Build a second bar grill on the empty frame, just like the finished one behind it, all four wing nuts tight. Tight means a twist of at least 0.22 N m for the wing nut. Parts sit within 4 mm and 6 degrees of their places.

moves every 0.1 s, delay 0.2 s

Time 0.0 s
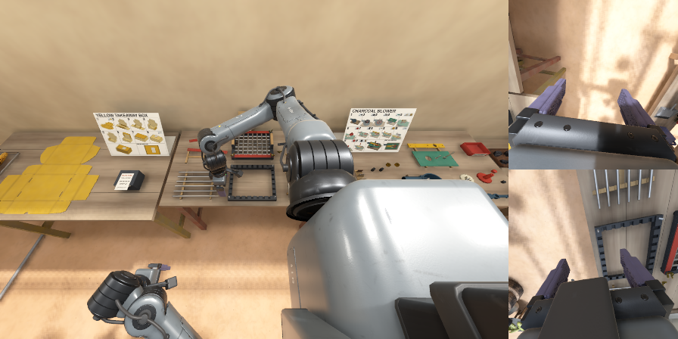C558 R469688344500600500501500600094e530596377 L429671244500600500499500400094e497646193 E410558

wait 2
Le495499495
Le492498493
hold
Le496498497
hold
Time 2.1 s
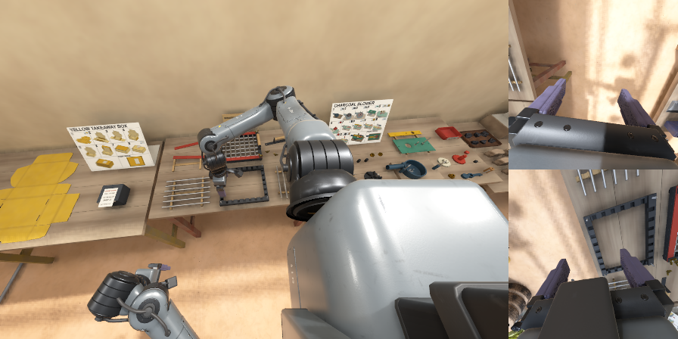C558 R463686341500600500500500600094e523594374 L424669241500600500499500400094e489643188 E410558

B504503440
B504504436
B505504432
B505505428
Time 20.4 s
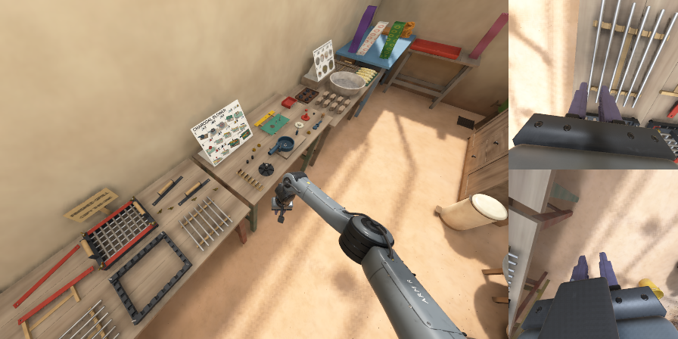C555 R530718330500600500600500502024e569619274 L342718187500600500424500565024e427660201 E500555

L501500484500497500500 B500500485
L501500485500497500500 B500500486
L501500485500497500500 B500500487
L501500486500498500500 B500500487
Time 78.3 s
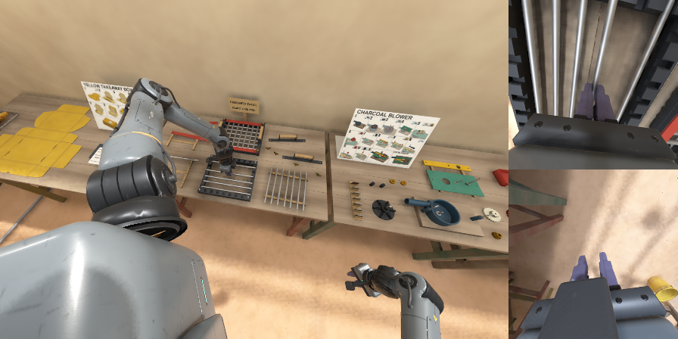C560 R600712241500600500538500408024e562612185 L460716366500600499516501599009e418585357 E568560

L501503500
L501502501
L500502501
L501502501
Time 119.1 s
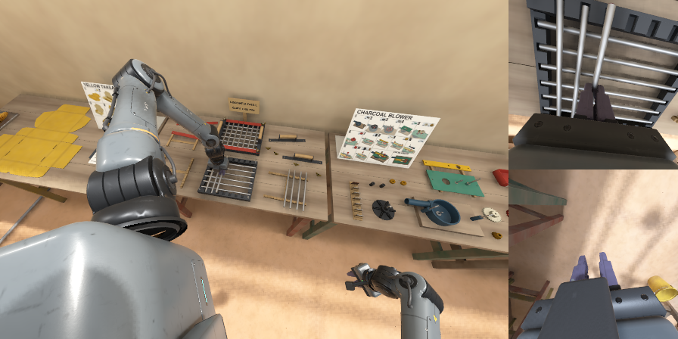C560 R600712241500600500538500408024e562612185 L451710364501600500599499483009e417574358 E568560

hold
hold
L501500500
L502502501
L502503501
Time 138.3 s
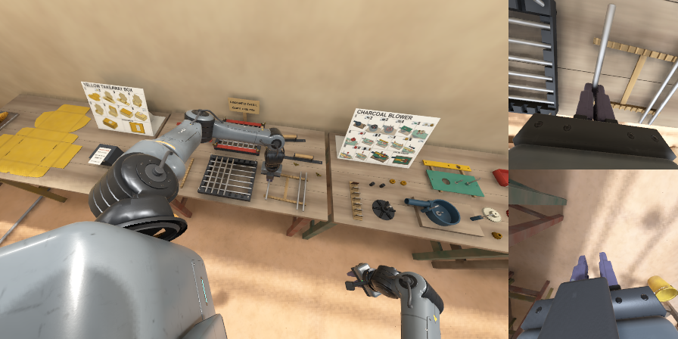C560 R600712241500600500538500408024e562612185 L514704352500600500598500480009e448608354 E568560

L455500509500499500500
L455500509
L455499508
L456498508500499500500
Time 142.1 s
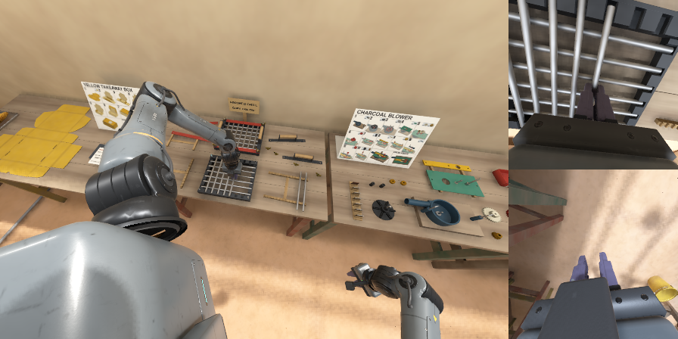C560 R600712241500600500538500408024e562613185 L468715361501600500599499483009e420587357 E568560

L500502500
L500502500
L500503500
L500503500
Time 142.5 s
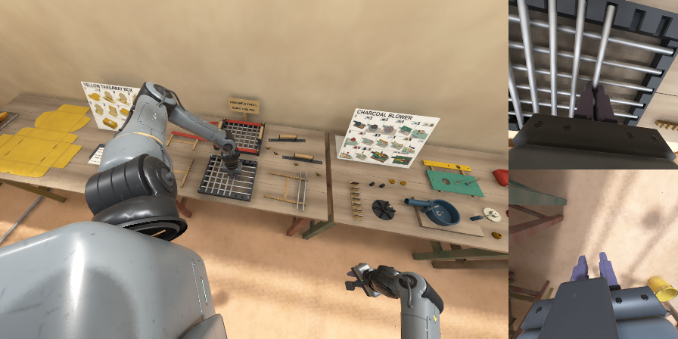C560 R600712241500600500538500408024e562612185 L468716361501600501599499483009e420588357 E568560

hold
hold
L500501500499500500514
L500501500499500500508
hold
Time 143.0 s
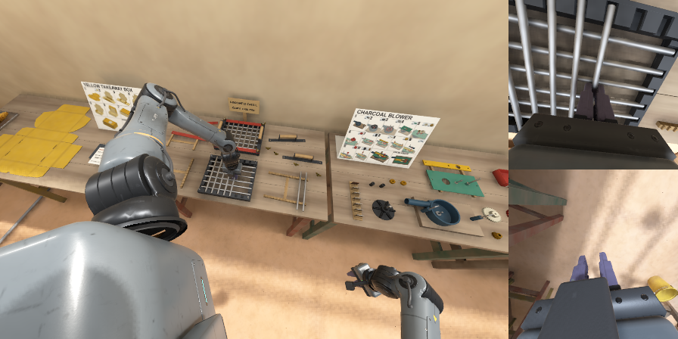C560 R600712241500600500538500408024e562613185 L468717361501600502599499483009e420589357 E568560

hold
L500500500
L500496500
L500491500
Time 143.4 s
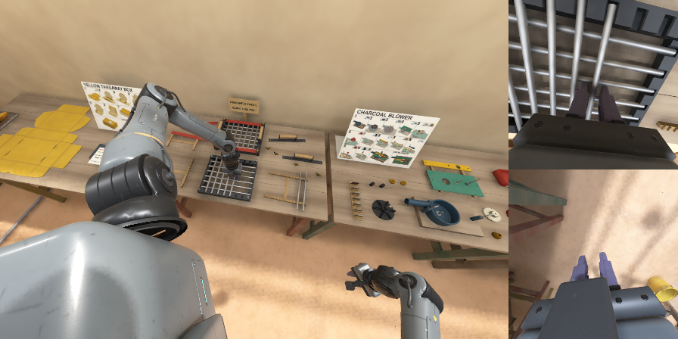C560 R600712241500600500538500408024e562613185 L468717361501600501599499483022e420589357 E568560

L500484500
L501478499
L512480498
L526486495500501500504
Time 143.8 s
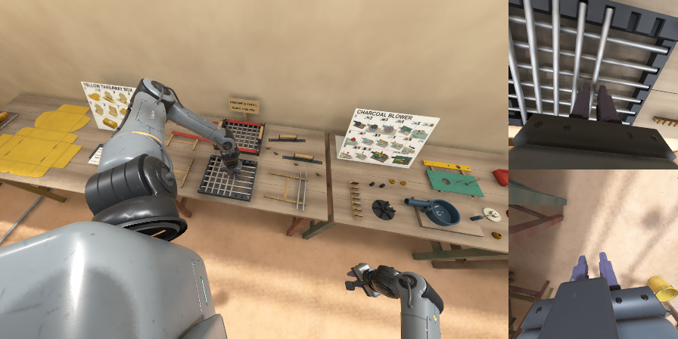C560 R600712241500600500538500408024e562612185 L468712361501600501599499483017e420585358 E568560

L538494491
L544499491
L546501490
L546501490500501501500
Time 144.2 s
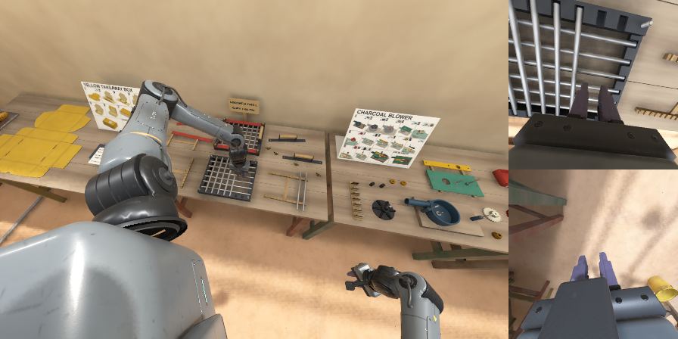C560 R600712241500600500538500408024e562612185 L478707359501600501598499482021e422587358 E568560

L545501490
L545500491500501500500
L545499491
L545499491
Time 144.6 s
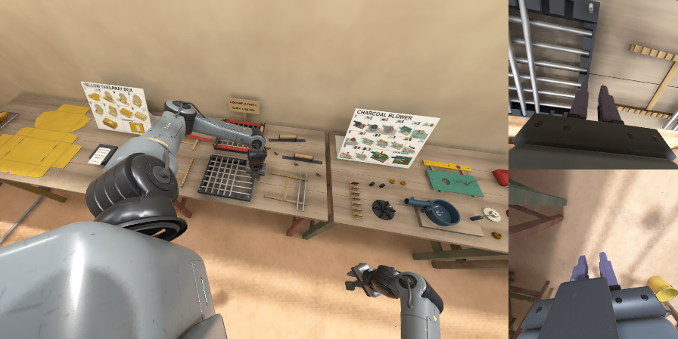C560 R600712241501600500538500408024e562612185 L500707354500600500598500481021e434601356 E568560

L546499491500501500500
L546499490500501500504
L545499490
L545499489500501500500
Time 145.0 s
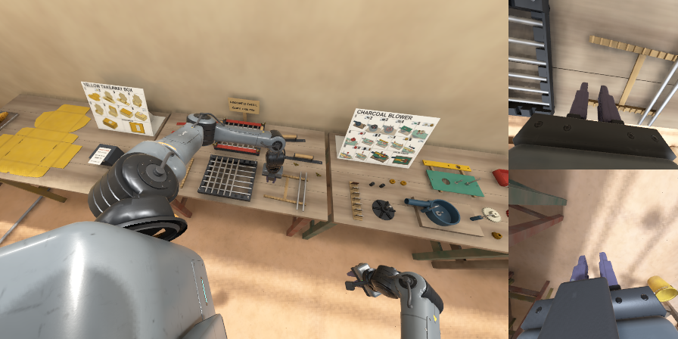C560 R600712241501600500538500408024e562612185 L521707351500600500598500480021e450611352 E568560

L546499490
L546500490500501500503
L544500491
L539501492500500500500
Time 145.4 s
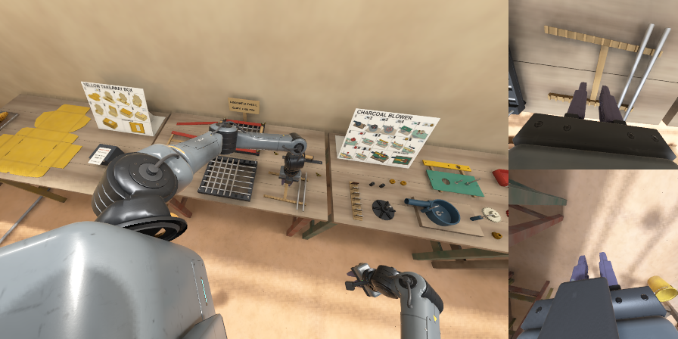C560 R600712241501600500538500408024e562612185 L541706346500600500598500479025e469615346 E568560

L529506494
L518512496500501500500
L508514497
L503512498
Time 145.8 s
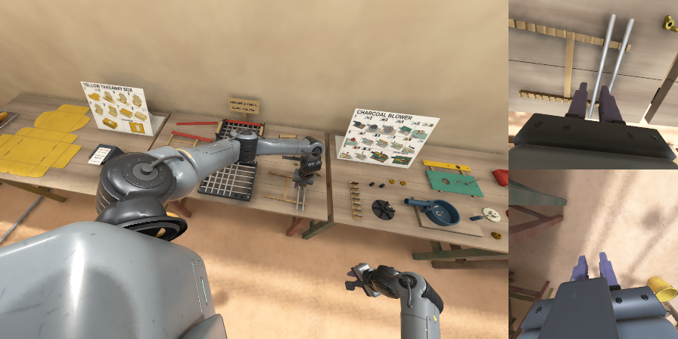C560 R600712241501600500538500408024e562613185 L556708343500600499598500478024e486615337 E568560

L501508500
hold
hold
hold
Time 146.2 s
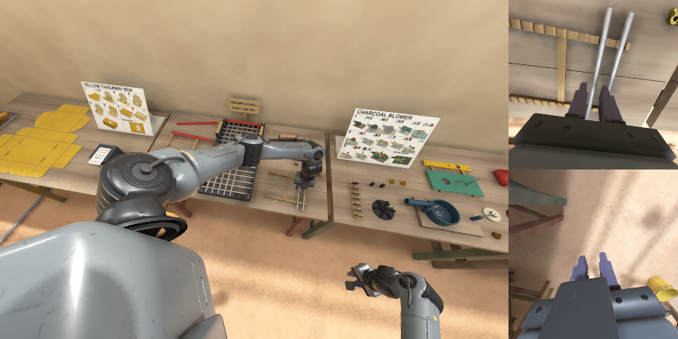C560 R600712241500600500538500408024e562612185 L557712342500600499597500477024e490615334 E568560

L500503501
L501507502500499500500
L501509502
L501510503501499500500
L501511502
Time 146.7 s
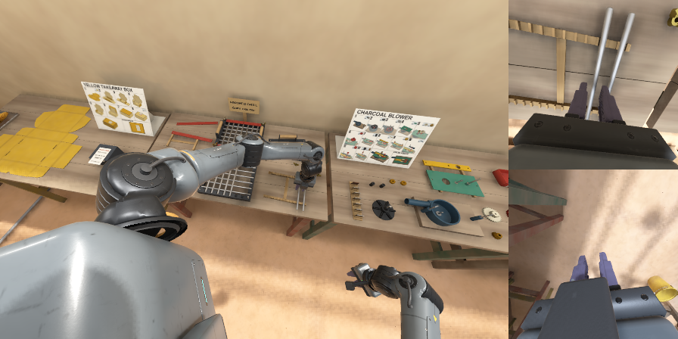C560 R600712241500600500538500408024e562612185 L558714343500600499598500478024e491616333 E568560

L501510501
L500508501
L500506500
L500504500
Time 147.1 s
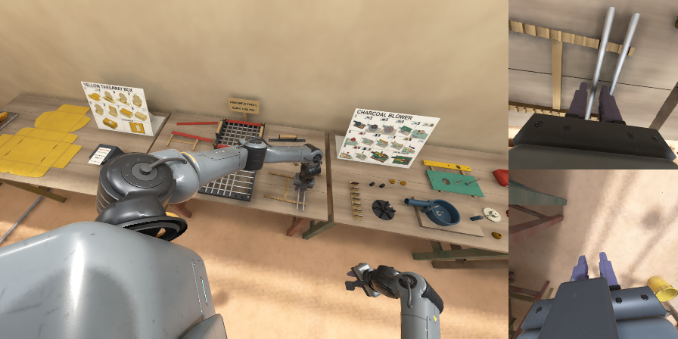C560 R600712241500600500538500408024e562612185 L558718344500600500598500479024e493616330 E568560

hold
hold
L500500500500500500476
hold
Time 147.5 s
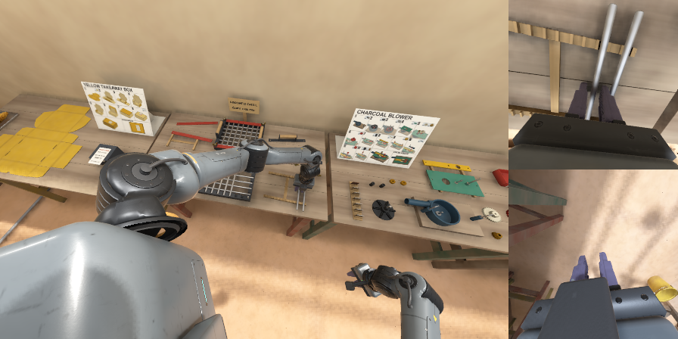C560 R600712241500600500538500408024e562612185 L558720344500600500598500479024e494617329 E568560

hold
hold
hold
hold
hold
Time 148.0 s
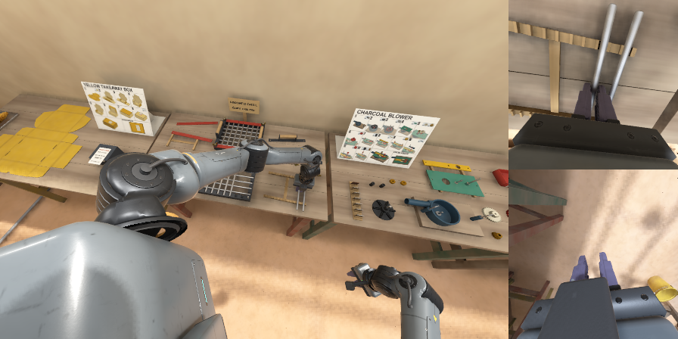C560 R600712241500600500538500408024e562612185 L558720344500600500598500479009e494617329 E568560

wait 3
L500496500
L499491500
L500483502
L500476502
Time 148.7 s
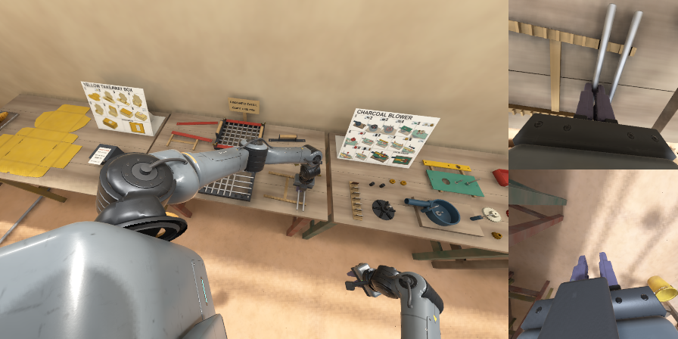C560 R600712240500600500538500408024e562612185 L558719344500600500598500479009e494617329 E568560

L499472501
L494474501
L482482503
L470490506
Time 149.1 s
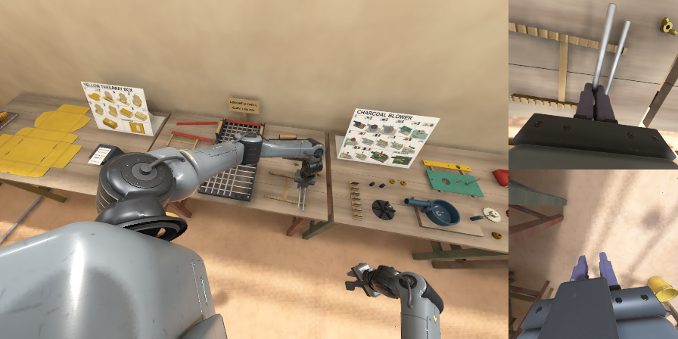C560 R600712241500600500538500408024e562613185 L557709344500600500598500479009e490615335 E568560

L461496508
L456499509499499500500
L454500509
L454500509500499500500
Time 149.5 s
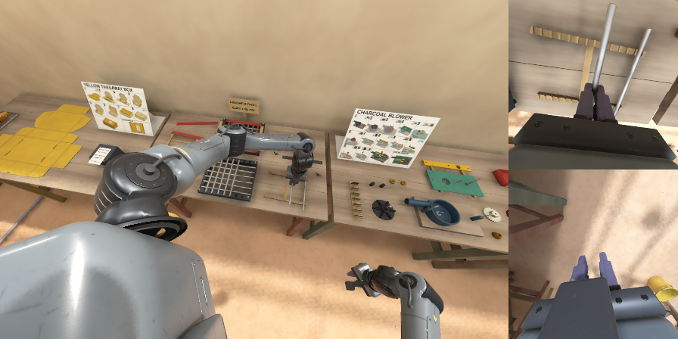C560 R600712241500600500538500408024e562612185 L544705347500600500598500479009e476614343 E568560

L454499509
L453500508
L452500509499499500500
L452500509
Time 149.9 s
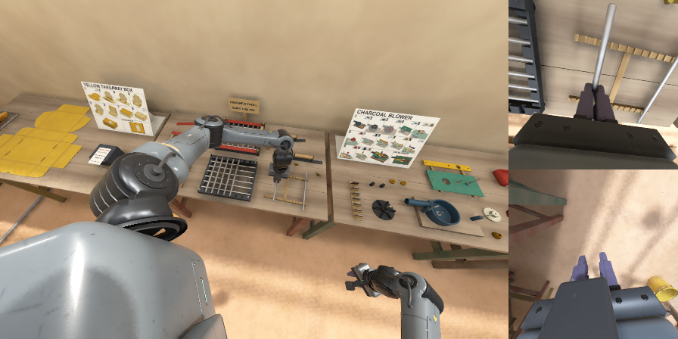C560 R600712241500600500538500408024e562612185 L526705350500600500598500480009e456612351 E568560

L453500511500499500500
L453500511
L454499510
L455499509500499500500
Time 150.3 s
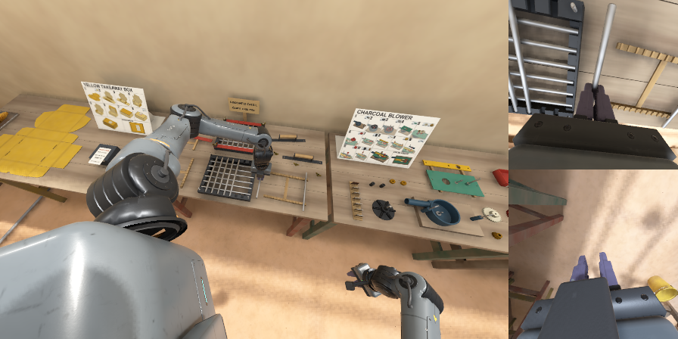C560 R600712241500600500538500408024e562612185 L502705355500600500598500482009e438604355 E568560

L460500509
L465502508
L474506505
L483511503
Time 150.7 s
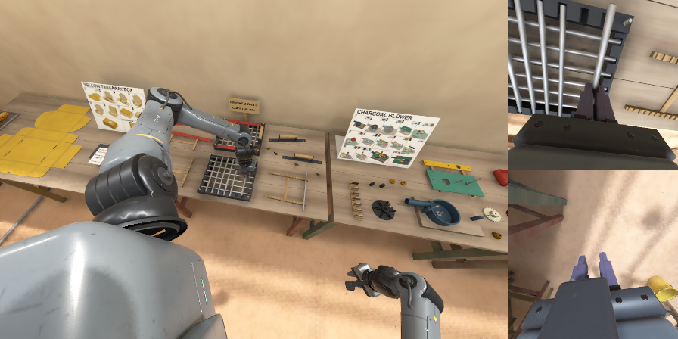C560 R600712241500600500538500408024e562612185 L483705358501600500599500483009e425592358 E568560

L491515501
L496516501
L499513500
L500510500
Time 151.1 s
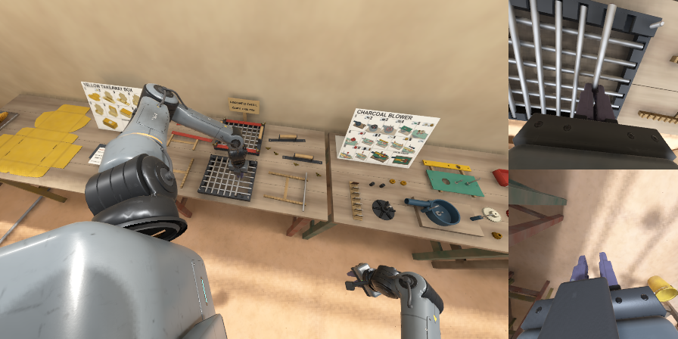C560 R600712241500600500538500408024e562612185 L476710360500600500599500483009e422589357 E568560

hold
L500501501
hold
hold
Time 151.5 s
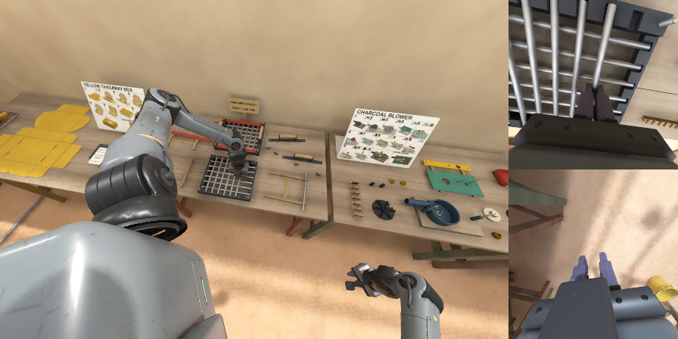C560 R600712241500600500538500408024e562612185 L476714360500600500599500483009e423592357 E568560

hold
L500501500500499501500
L500502501
L501503502
L500503502
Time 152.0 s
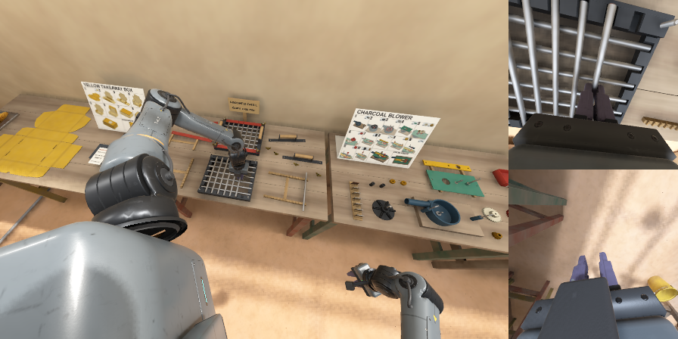C560 R600712241500600500538500408024e562612185 L476715360500600500599500484009e423593357 E568560

L499502501
L499502501
L500502501
L500502501
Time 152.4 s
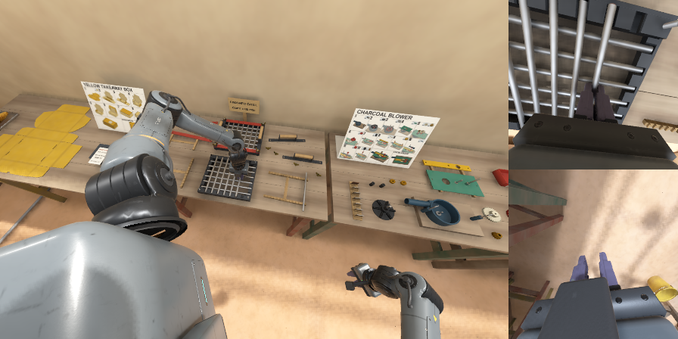C560 R600712241500600500538500408024e562612185 L476716360500600500599500484009e423594356 E568560

L500502501
L500502501
hold
hold
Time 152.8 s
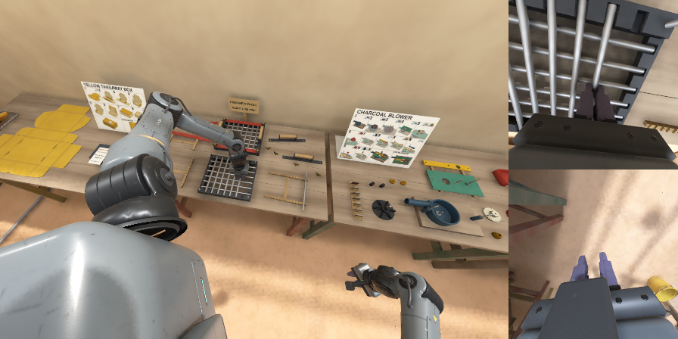C560 R600712240500600500538500408024e562612185 L476717360500600500599500484009e423595356 E568560

L500499500
hold
hold
hold
L500500501500500500515
L500500501500500500508
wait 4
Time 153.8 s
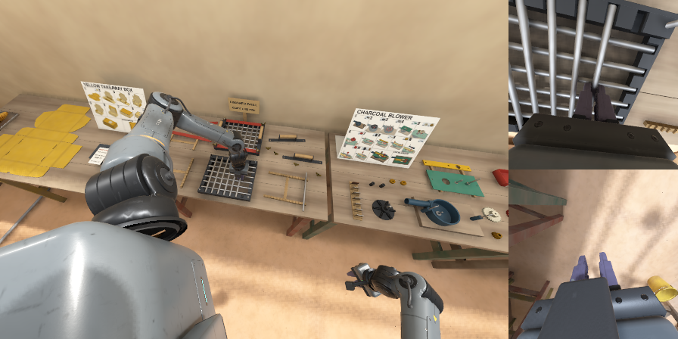C560 R600712241500600500538500408024e562612185 L476717360500600500599500484011e423595356 E568560

L500499499
L500496500
L500490500
L500482500
L505478499
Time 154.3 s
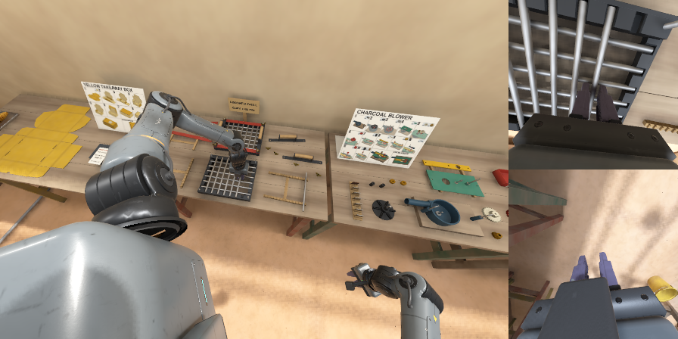C560 R600712241500600500538500408024e562612185 L476716360500600500599500484017e423594356 E568560

L518482497
L531489494500501500504
L541495490
L545499489
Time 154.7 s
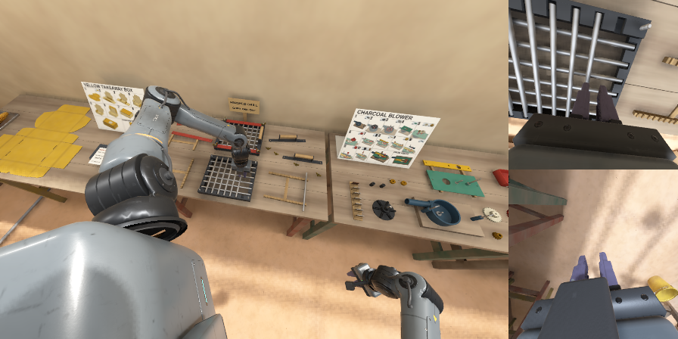C560 R600712241500600500538500408024e563612185 L481708359500600500599500483017e423590357 E568560

L546500490500501500500
L546500490500501500503
L546501490
L547501489500501500500
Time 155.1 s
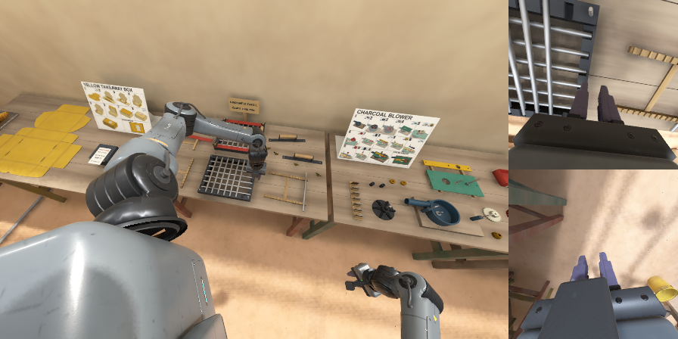C560 R600712241501600500538500408024e562612185 L501707355500600500598500482021e434602356 E568560

L546501490
L546500491
L545500491500501500505
L546500491
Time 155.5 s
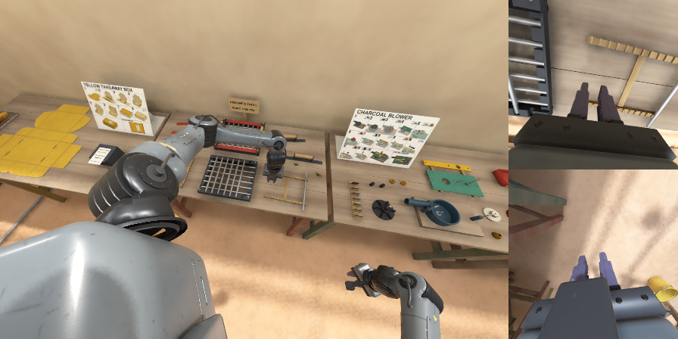C560 R600712241501600500538500408024e562612185 L519707351500600500598500481020e451612351 E568560

L546501490
L546500490501501500503
L546500490
L544500490500501500500
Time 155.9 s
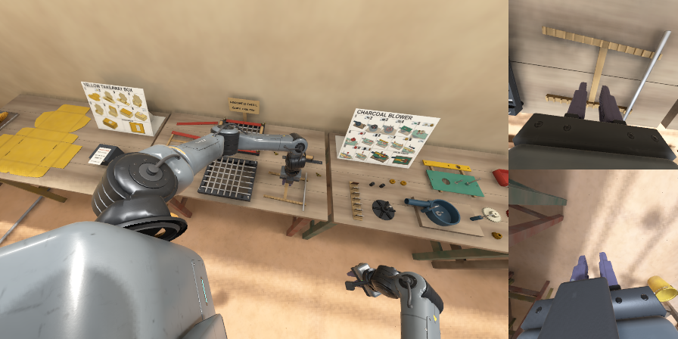C560 R600712241501600500538500408024e562612185 L542707347500600500598500480025e470616345 E568560

L541500492
L535503494
L525510496
L514514497
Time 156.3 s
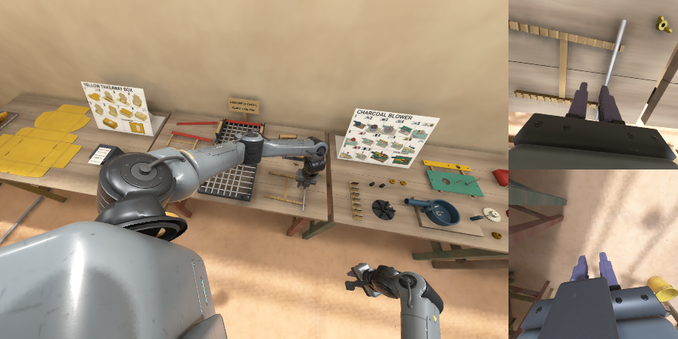C560 R600712241501600500538500408024e562612185 L561708343499600500598501479023e491614335 E568560

L505513499
L501509500
hold
hold
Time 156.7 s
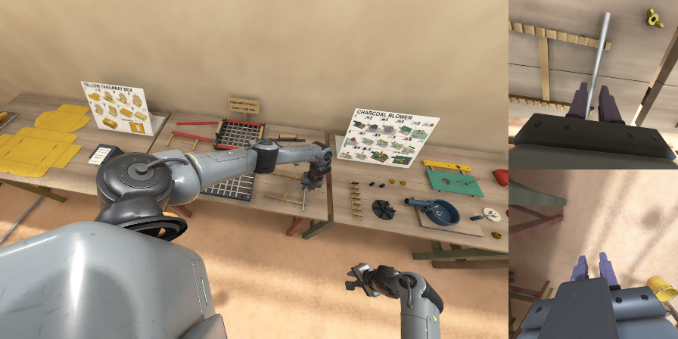C560 R600712241501600500538500408024e562612185 L566713342499600500598501479023e502612325 E568560

hold
L501505500500501499500
L501509500
L500511499
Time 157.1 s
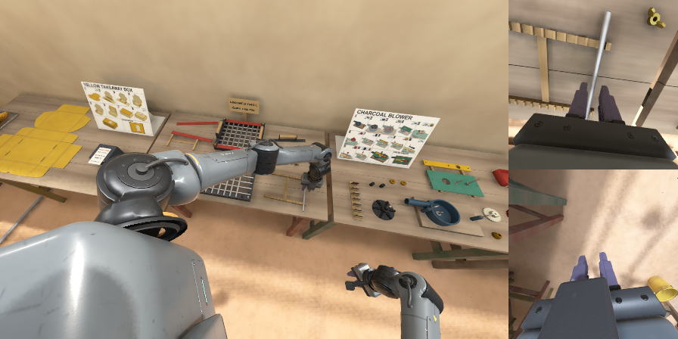C560 R600712241500600500538500408024e562613185 L566713342500600500598500478023e502612325 E568560

L501511500
L501510500
L501508500501500500500
L500505500
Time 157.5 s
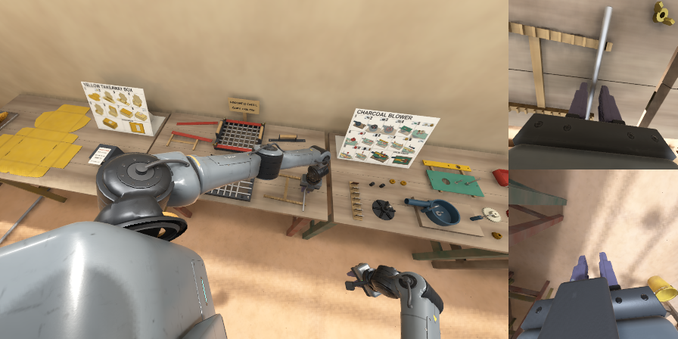C560 R600712241500600500538500408024e562612185 L566718342500600500598500478023e505613321 E568560

hold
hold
L500500500500500500477
hold
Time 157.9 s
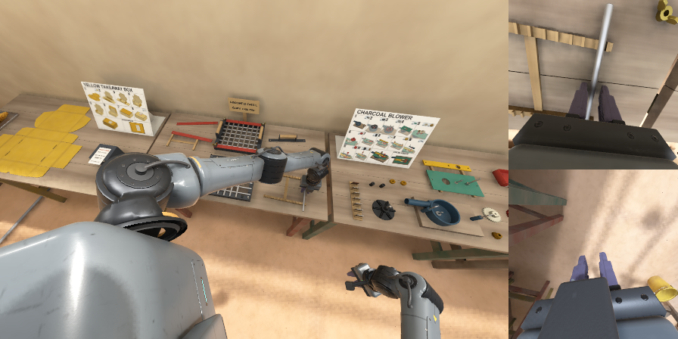C560 R600712241500600500538500408024e562612185 L566720342500600501597500478023e507612317 E568560

hold
hold
hold
hold
hold
